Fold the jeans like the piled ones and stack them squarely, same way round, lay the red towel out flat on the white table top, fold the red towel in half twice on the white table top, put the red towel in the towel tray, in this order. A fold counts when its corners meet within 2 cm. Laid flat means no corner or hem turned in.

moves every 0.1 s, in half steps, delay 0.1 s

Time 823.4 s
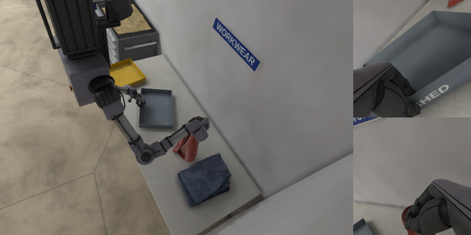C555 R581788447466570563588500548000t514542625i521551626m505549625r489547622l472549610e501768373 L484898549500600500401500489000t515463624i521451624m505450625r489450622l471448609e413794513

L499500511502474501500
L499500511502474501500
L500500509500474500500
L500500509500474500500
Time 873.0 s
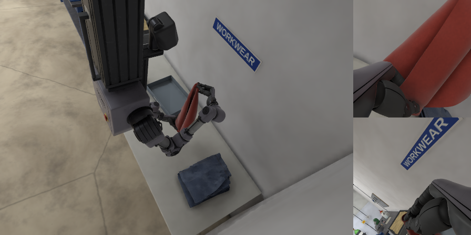C555 R573735472423509563563500577000t513543624i521550626m505551627r489547622l472549610e538785394 L558847466555526420417501444000t514460625i521450626m505450626r489453622l472452610e449795460

hold
hold
hold
hold
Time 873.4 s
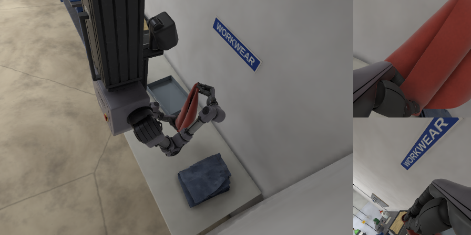C555 R573735472423509563563500577000t513543624i521550626m505551627r489547622l472549610e538785394 L558847466555526420417501444000t514460625i521450626m505450626r489453622l472452610e449795460

hold
hold
hold
hold
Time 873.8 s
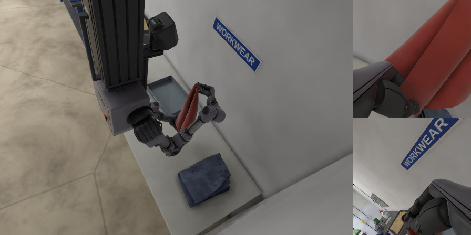C555 R573735472423509563563500577000t513543624i521550626m505551627r489547622l472549610e538785394 L558847466555526420417501444000t514460625i521450626m505450626r489453622l472452610e449795460

hold
hold
hold
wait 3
R502504492500502500500 L496490502502502501500
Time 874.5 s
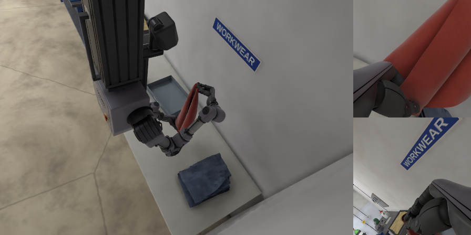C555 R573735472423509563563500577000t513543624i521550626m505551627r489547622l472549610e538785394 L558847466555526420417501444000t514460625i521450626m505450626r489453622l472452610e449795460

R503508483498504499500 L492480507505502503500
R505510480498506499500 L491476508507502504500
R505510480499504497500 L490474510507502504500
R505510480499504497500 L491474511506504506500
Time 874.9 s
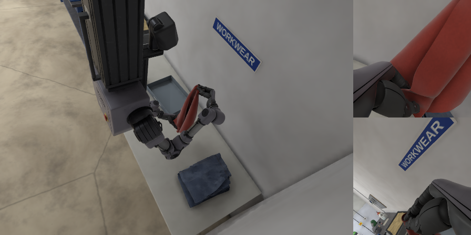C555 R573736469425510565566500576000t513543624i521550626m505551627r489547622l472549610e538786390 L556844468553530421417501445000t514460625i521450626m505450626r489453622l472452610e447794458

R504512477498506499500 L490472510506504506500
R506516469497508498500 L489464515509502505500
R510520462498508496500 L485458519510502506500
R512524454498510496500 L484450523512504507500
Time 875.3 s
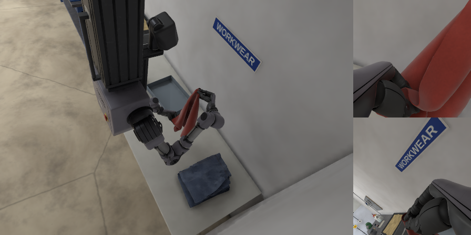C555 R575739463428513568569500573000t513543624i521550626m505550626r489547622l472549610e538788382 L554837471550537422415501447000t514459625i521449626m505450626r489453622l472452610e444794456

R513526452497510498500 L485444526512506507500
R514526451497512498500 L483444527512504507500
R515524449497512498500 L483444527514504508500
R512524450496512495500 L483446525513504510500
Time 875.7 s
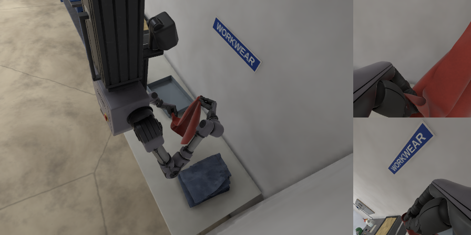C555 R578745453434516573574500567000t513542624i521550626m505550626r489547622l472549610e538787362 L550826476545546424414501449000t514459624i521449626m505450626r489453622l472452610e441793454

R511524451496510495500 L485444526511506509500
R510526453497510498500 L483444527512504507500
R510530453497510498500 L481448530514504508500
R508542458497510498500 L481456533516502509500
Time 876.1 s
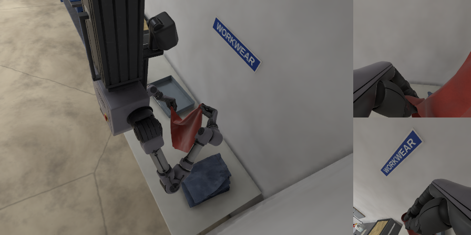C555 R580750443440520578579500561000t513542625i521550626m505550626r489547622l472549610e537781341 L546815482540556428412501452000t514459624i521449626m505450626r489453622l472452610e440794456

R505552466495508497500 L483464539517502510500
R502556471495506497500 L482470540517502510500
R504554472495504497500 L482472540517500510500
R503556470495506497500 L482470540517500510500
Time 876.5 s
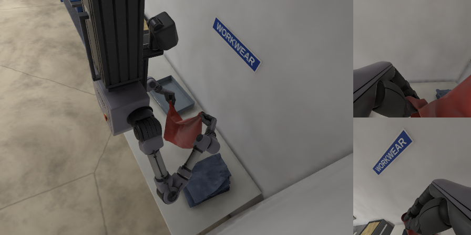C555 R581761436445524580582500557000t513542625i521550625m505550626r489547622l472549610e533774327 L542808491535567435412501453000t514459624i521449626m505450626r489453622l472452610e440795462

R503556470495506497500 L482472540517500510500
R503558470495506497500 L481470542517500510500
R505554471495504497500 L483472539517500510500
R506556469495506497500 L484472541519500511500
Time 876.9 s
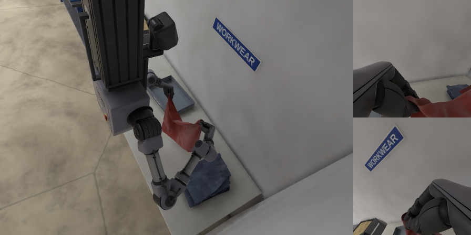C555 R582773430448527581585501553000t513542625i521550625m505550626r489547622l472549610e529770319 L538802500531577444412501453000t514459624i521449626m505450626r489453622l472452610e439795470

R506554469496506495500 L483472539517500510500
R503556470495506497500 L482470540517500510500
R502556471495504497500 L480472539517502510500
R504556472495504497500 L482472540517502510500
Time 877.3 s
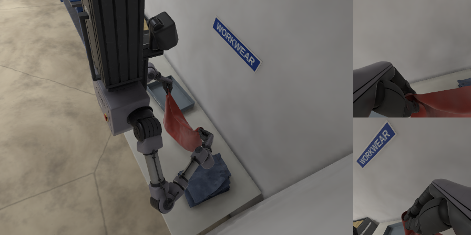C555 R583784423452531582587500550000t513542625i521550625m505550626r489547622l472549610e526767314 L534797508525586455412500453000t514459624i521449626m505450626r489453622l472452610e440795479

R503552474497506498500 L483474539517500510500
R503532483 L489484524
R501512494498502499500
hold
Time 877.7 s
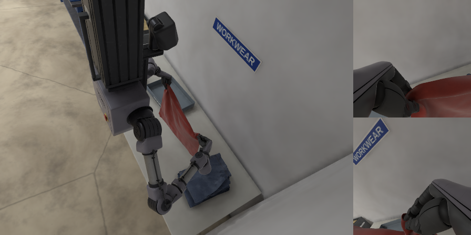C555 R584793419455533583588500548000t513542625i521550625m505550626r489547622l472549610e523766313 L531792515520591463412501453000t514458624i521449626m505450626r489453622l472452610e439793488

hold
hold
hold
hold
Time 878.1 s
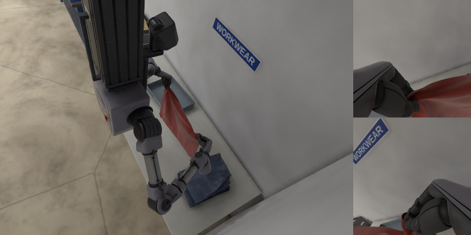C555 R584793419455534583588500548000t513542625i521550625m505550626r489547622l472549610e523766313 L531793515520591463412501453000t514458624i521449626m505450626r489453622l472452610e439793488

hold
hold
hold
hold
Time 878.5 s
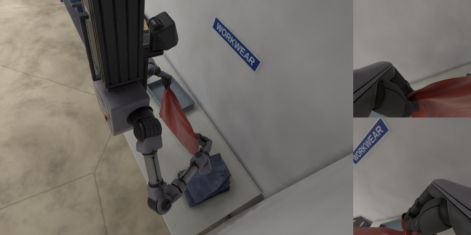C555 R584793419455534583588500548000t513542625i521550625m505550626r489547622l472549610e523766313 L531793515520591463412500453000t514458624i521449626m505450626r489453622l472452610e439793488

hold
hold
hold
hold
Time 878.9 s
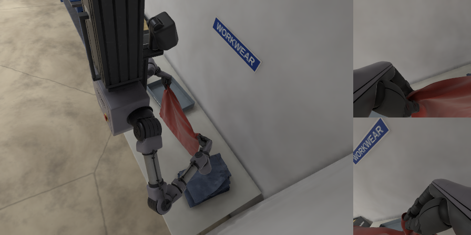C555 R584793419455534583588500548000t513542625i521550625m505550626r489547622l472549610e523766313 L531793515520591463412501453000t514458624i521449626m505450626r489453622l472452610e439793488

hold
hold
hold
hold
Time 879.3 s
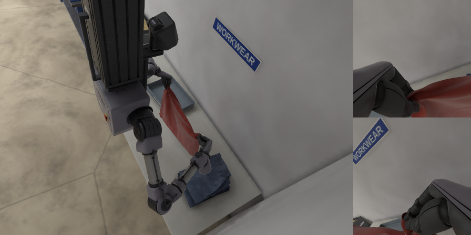C555 R584793419455534583588500548000t513542625i521550625m505550626r489547622l472549610e523766313 L531793515520591463412501453000t514458624i521449626m505450626r489453622l472452610e439793488

hold
hold
hold
hold
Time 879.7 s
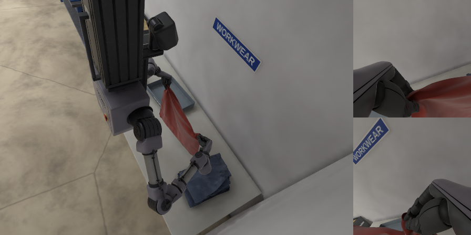C555 R584793419455534583588500548000t513542625i521550625m505550626r489547622l472549610e523766313 L531793515520591463412501453000t514458624i521449626m505450626r489453622l472452610e439793488

hold
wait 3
B495502500
B486506500
B476510500
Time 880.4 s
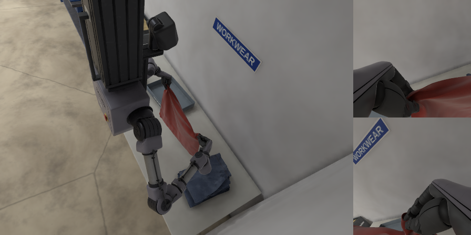C555 R584793419455534583588500548000t513542625i521550625m505550626r489547622l472549610e523766313 L531792515520591463412501453000t514458624i521449626m505450626r489453622l472452610e439793488

B468514500
R498500499 B460517500
B453520500
B447523501
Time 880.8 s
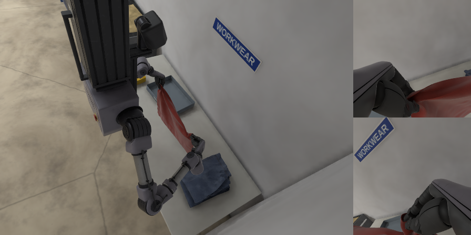C555 R570793418455534583588500548000t513542625i521550625m505550626r489547622l472549610e509766311 L517792513520591463412501453000t514458624i521449626m505450626r489453622l472452610e425793487

B441525501
B437527500
B435528500
B435528500
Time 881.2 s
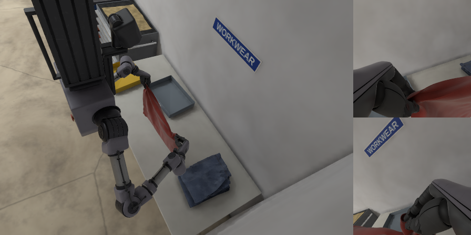C555 R544793415455534583588500548000t513542625i521550625m505550626r489547622l472549610e483766309 L491793511520591463412500453000t514458624i521449626m505450626r489453622l472452610e399793484

B436527500
B436527500
B441525501
B445524501
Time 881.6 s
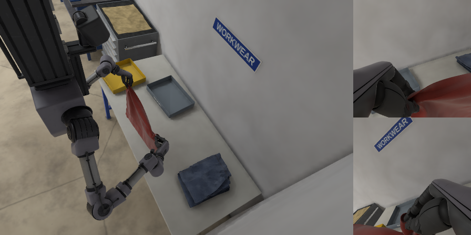C555 R514793412455534583588500548000t513542625i521550625m505550626r489547622l472549610e454766306 L461793508520591463412500453000t514458624i521449626m505450626r489453622l472452610e370793481

B451521500
B458518500
B466515500
B474512500
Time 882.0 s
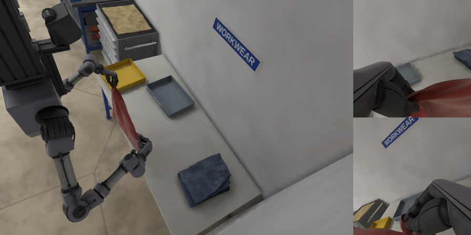C555 R491793410455534583588500548000t513542625i521550625m505550626r489547622l472549610e431766303 L438793505520591463412500453000t514458624i521449626m505450626r489453622l472452610e346793479

B482508500
hold
hold
hold
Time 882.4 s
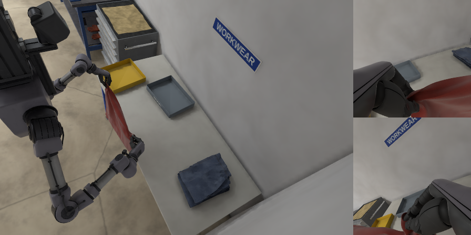C555 R482793409455534583588500548000t513542625i521550625m505550626r489547622l472549610e422766303 L429793505520591463412500453000t514458624i521449626m505450626r489453622l472452610e337793478

hold
hold
hold
hold
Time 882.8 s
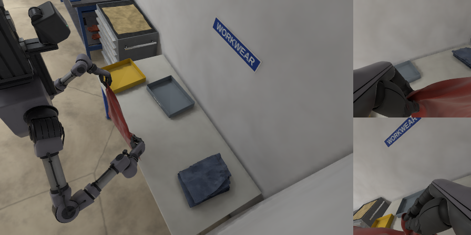C555 R483793409455534583588500548000t513542625i521550625m505550626r489547622l472549610e423766303 L430793505520591463412501453000t514458624i521449626m505450626r489453622l472452610e338793478

R500504500 L500504500
R500514500e500514500 L500514500e500514500
R500528500e501528498 L500528500e500530500
R500540500e501540498 L500540500e500542500
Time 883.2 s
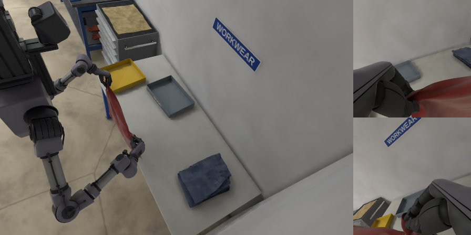C555 R483794409455534583588500548000t513542625i521550625m505550626r489547622l472549610e422767303 L430794505520591463412501453000t514458624i521449626m505450626r489453622l472452610e338794478

R500548500e498548503 L500548500e498542496
R500554500e494552506 L500554500e496544495
R500548500e498548503 L500548500e497544498
R500544500e500544500 L500542500e500544500
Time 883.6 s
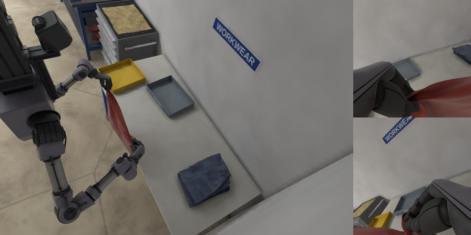C555 R483804409455534583588500548000t513542625i521550625m505550626r489547622l472549610e422777304 L430804505520591463412500453000t514458624i521449626m505450626r489453622l472452610e337803477

R500540500e501540498 L500540500e502542501
R500542500e501540498 L500542500e500542500
R501544498e500542500 L500544500e500542500
R500542500e500542500 L500542500e499542502
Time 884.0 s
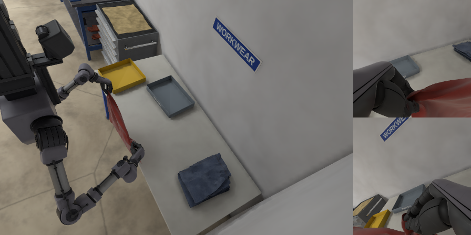C555 R483813409455534583588500548000t513542625i521550625m505550626r489547622l472549610e422786304 L430813505521591463412501453000t514458624i521449626m505450626r489453622l472452610e337812477

R500540500e500542500 L500540500e499542502
R500542500e500542500 L499542502e499542502
R500542500e501542498 L500542500e502542501
R500536500e504538498 L500536500e502542504
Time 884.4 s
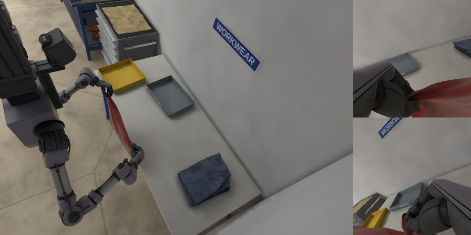C555 R483822409455534583588500548000t513542625i521550625m505550626r489547622l472549610e422795304 L430822505520591463412501453000t514458624i521449626m505450626r489453622l472452610e337821477

R501528498e507530492 L500526500e505540507
L500512500
R500504500
hold
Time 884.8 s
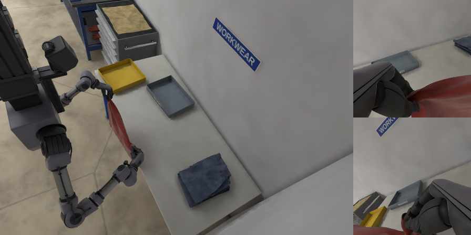C555 R483828409455534583588500548000t513542625i521550625m505550626r489547622l472549610e423801303 L430827505520591463412501453000t514458624i521449626m505450626r489453622l472452610e338828478

hold
L500502500
hold
R500508500496500502500 L502508501498500503500
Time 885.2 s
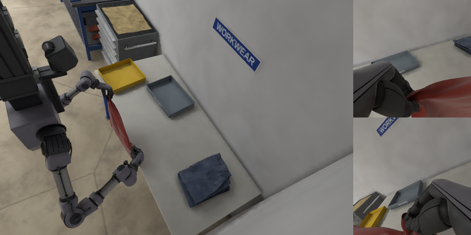C555 R483828409455534583588500548000t513542625i521550625m505550626r489547622l472549610e422801303 L430827505520591463412501453000t514458624i521449626m505450626r489453622l472452610e338828478

R499528497491500508500 L506528506491500508500
R499544497485500514500 L508546509485498514500
R499552497481498517500 L510554510483498518500
R499552497481498517500 L511552509483500518500
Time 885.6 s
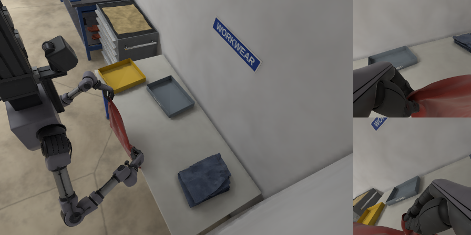C555 R483833409453536580587508548000t513542625i521550626m505550626r489547622l472549610e421805306 L431833505515589458412493452000t514458624i521449626m505450626r489453622l472452610e339828479

R500552496481498517500 L512552507483500518500
R498554496480498519500 L511554509483498518500
R498552496481498517500 L511552509483498518500
R499552497481500517500 L511554509483498518500
